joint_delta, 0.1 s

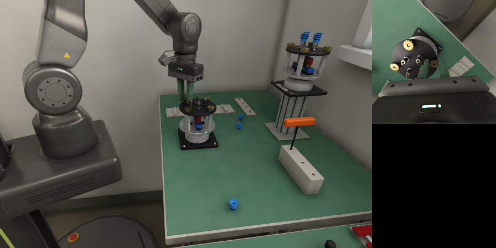R joints -8 27 109 0 45 165, 431 -14 962, 0 0 -100, -40 92 0, 23. Torso joints 490. Base. Camera 119 -612 1259, 40 76 -51, 88 -47 -1

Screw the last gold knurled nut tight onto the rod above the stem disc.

R501501500499500333512 B500500500
